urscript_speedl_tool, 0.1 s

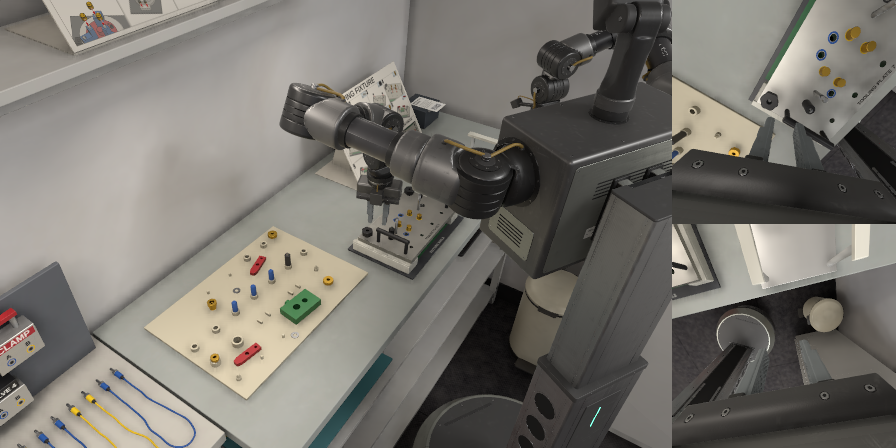R 564 843 1348, 0 100 0, 57 0 82, 44. L 111 916 1147, 0 100 0, 97 0 -26, 27. Base. Camera 1043, 0 63 78, 100 0 0

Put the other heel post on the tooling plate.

speedl(in_tool([0.000, 0.000, 0.000, 0.00, 0.00, 0.00]), a=5) # right
rq_move(153) # right
speedl(in_tool([-0.119, -0.204, 0.006, 0.00, 0.00, 0.00]), a=5) # left
rq_move(197) # left
set_base([0.000, 0.000, 0.00])
